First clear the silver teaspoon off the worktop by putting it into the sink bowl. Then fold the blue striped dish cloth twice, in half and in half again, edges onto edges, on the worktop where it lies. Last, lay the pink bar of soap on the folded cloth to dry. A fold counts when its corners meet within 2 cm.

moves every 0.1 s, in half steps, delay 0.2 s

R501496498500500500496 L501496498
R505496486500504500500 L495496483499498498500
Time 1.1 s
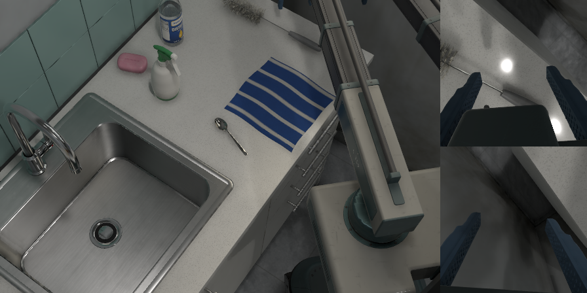C561 R598864569500600500401500483080e609801546 L560864569500600500599500516080e563801544

R508496469500510500488 L484496459497496497494
R514496446500516500500 L470494429493492498500
R520496428500520500480 L461494405491490496496
R523496419500524500500 L456494392490490494500
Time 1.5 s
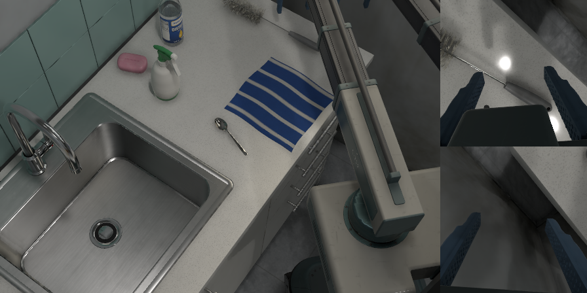C561 R600864565500600499401500489079e610801543 L557864563502600498598499518074e561801540

R525496418500526500490 L455494388490488494495
R525496418500524500500 L455494390488488495500
R523496419500524500490 L456492392488488495495
R523496419500526500500 L455492390488488495500
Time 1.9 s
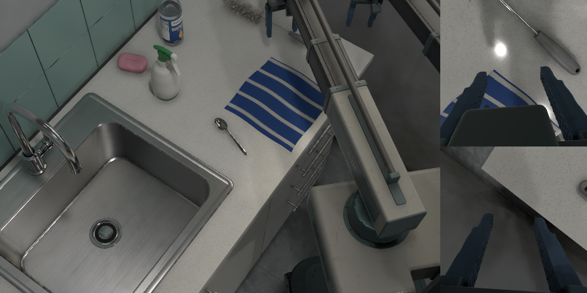C561 R605864548500600500400500507050e615801527 L547863540506599491596497527065e551801523

R523496419500524500493 L455492390488490495496
R523496419500524500500 L456492392489490497500
R523496419500526500497 L456492392489488497500
R523498419500526500500 L455490390487488497500
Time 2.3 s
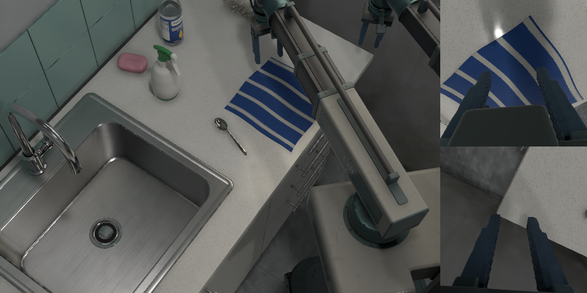C561 R609864530500600500403500525033e620801510 L537862516511598483594496535056e541801505

R525498418500524500500 L455490390487490497500
R525498418500524500500 L455490390487490497500
R523498419498524501500 L455488390487490497500
R522498421498524501500 L457488396487490497500
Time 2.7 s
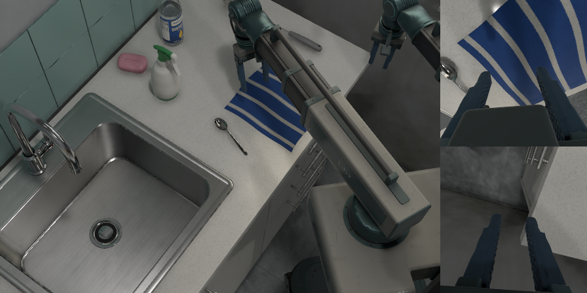C561 R614864513500600500410500543030e625801492 L527861493515596476590497543056e531801488

R522498428501522502500 L461490403489490497500
R518498439501518502500 L469490417491492498500
R516498452500514500500 L476492436492494500500
R509498471500510500500 L485494461
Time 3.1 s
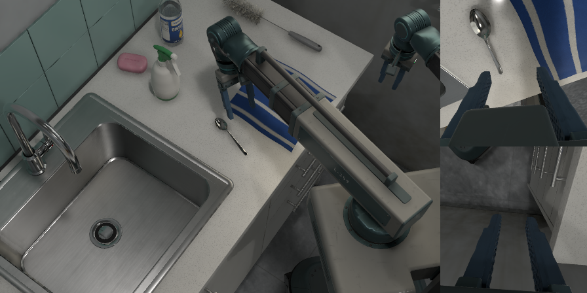C561 R619864496500600500419500558030e631801476 L517859471520593470586498551056e521801472

R505498488
L499496496498500501500
R502498499
hold
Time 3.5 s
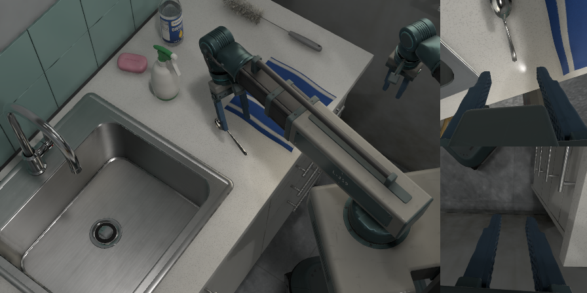C561 R620864491500600501422499563030e633801469 L514859464520592467585500552056e518801465

hold
hold
R501498498 L504498499
hold
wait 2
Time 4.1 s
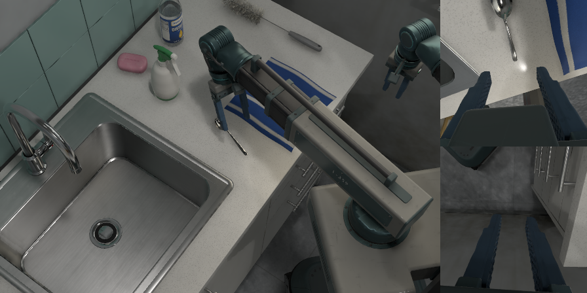C561 R620864491500600500422500563030e633801469 L514859464520592467585500552056e518801466

R502504499 L501502498
R504516499e501518502 L501516498e498518501
R501534498e501534502 L501532498e499534498
R501546498e498544501 L502546499e501544498
R502554499e499546502 L502552499e503546495
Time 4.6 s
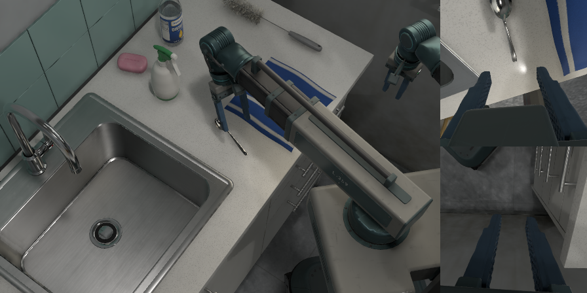C561 R620865491500600500422500563030e633802469 L515860464520592467585500552056e518802466

R502554499e499544502 L502552499e503544495
R501552498e499544502 L501548498e499544498
R501542498e498544501 L499538498e495544505
R502524499e499526502 L500520500e495526505
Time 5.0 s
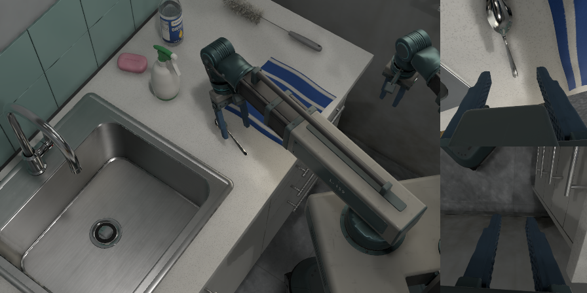C561 R620875491500600500422500563030e633812469 L515871464520593468585500552056e519812465

hold
hold
hold
hold
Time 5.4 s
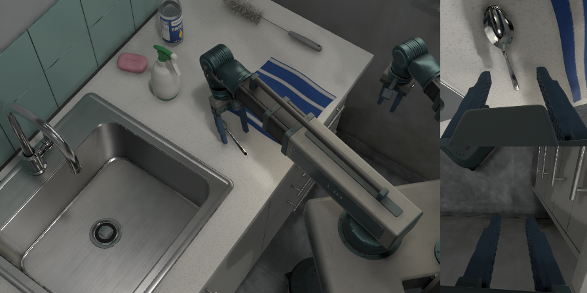C561 R620881491500600500422500563030e633818469 L514876464520592466585500552056e518818466

L501506498510496506491
L499514496518494514480
L498516494526492518500
L497514497528490517476
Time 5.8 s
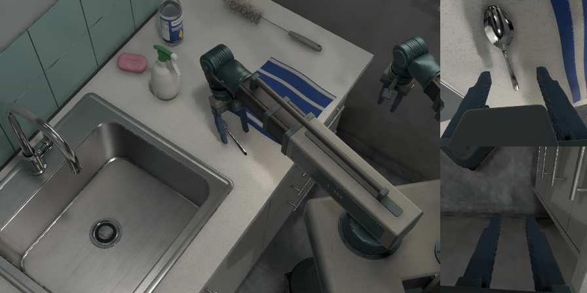C561 R620881491500600500422500563030e633818469 L514877464519593469585500553056e519818464

L497508497521492515500
L498504499513496511500
L500500500507498504500
hold
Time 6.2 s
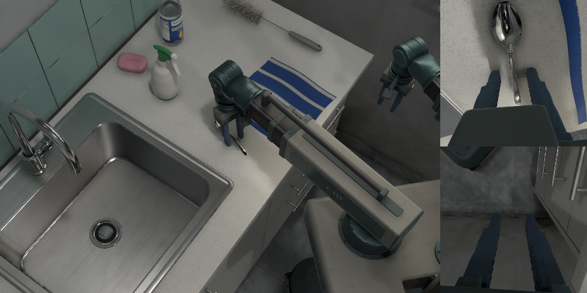C561 R621881491500600500422500563030e634818469 L514880463509599487581500558032e525818453

hold
L502498499501500502468
hold
L501498498500500500500
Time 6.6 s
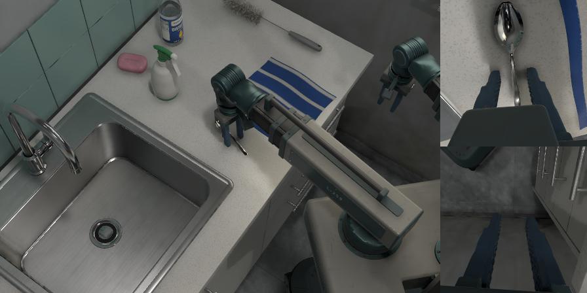C561 R621881491500600500422500563030e634818469 L513880464508599490581500559032e526818451

hold
hold
hold
hold
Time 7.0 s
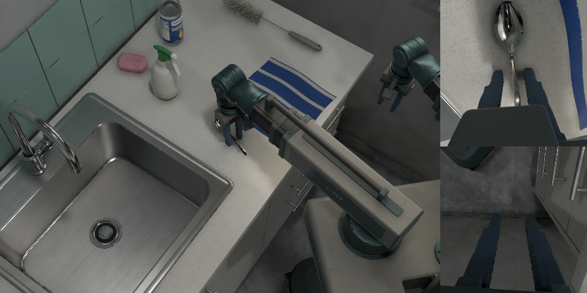C561 R621881491500600500422500563030e633818469 L513880464507599490581500559018e526818451

hold
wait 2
L502496499492502510500
L499494498484502519500
L496488495477502529500
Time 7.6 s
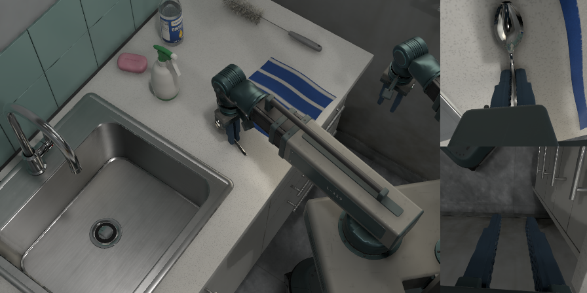C561 R621881491500600500422500563030e633818469 L513880463507599490581500559006e526818451

L492478492471502537500
L484466486467502538500
L473458476466502534500
R499498498 L449464458472500518500
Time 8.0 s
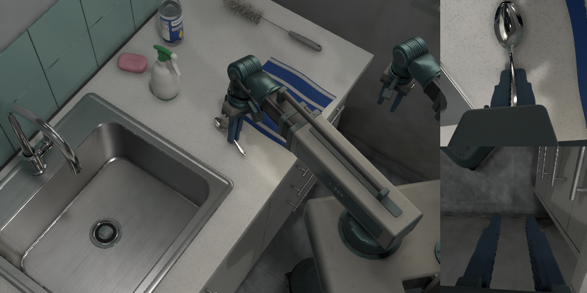C561 R621881491500600500422500563030e633818469 L512878463487596474579526556006e536818458

L428478441480498503500
L417486434487498497500
L417490434491498496500
L417492434493498496500
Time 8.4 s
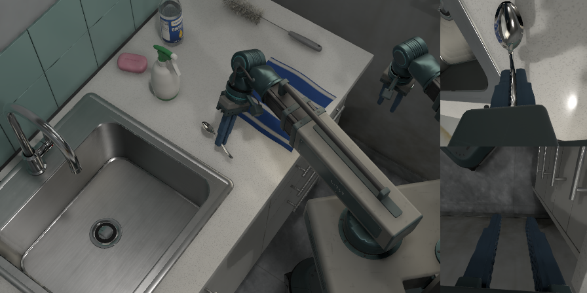C561 R620881491500600500422500563030e633818469 L501872454473585456574548548006e533818462

L419496433496498495500
L422506434504498491500
L425516440512498484500
L439530451525498479500
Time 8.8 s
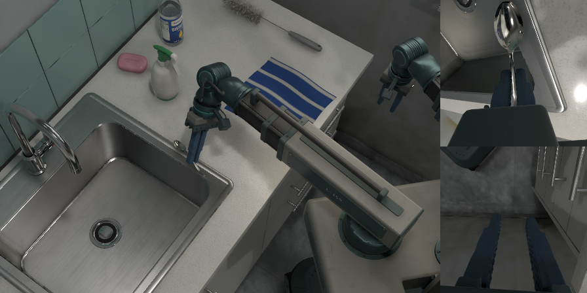C561 R620881491500600500422500563030e633818469 L483871440477584451575547547006e516818454

L452534461537498475500
L467530470541498476500
L476520480538498479500
L486510487531498483500
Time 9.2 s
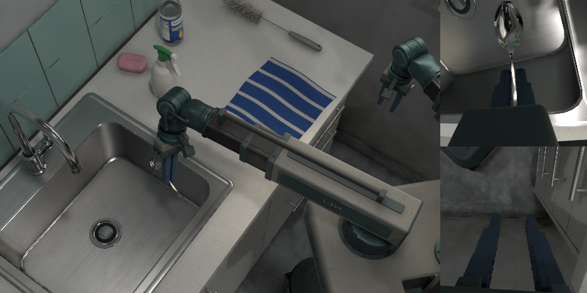C561 R620881491500600500422500563030e633818469 L469877429493594466580526554006e496818438

L493502491522498488500
L499498496511498493500
L500498500503500497500
hold
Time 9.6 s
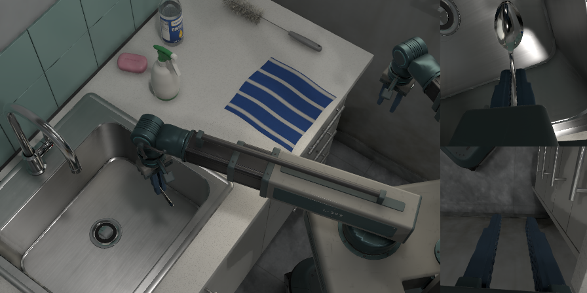C561 R620881491500600500422500563030e633818469 L465880426506599489581502559006e485818424

hold
hold
R502504499e499506502 L502504499e502506499
R502516499e499518502 L502514499e502518499
R502528499e499530502 L502528499e502530499
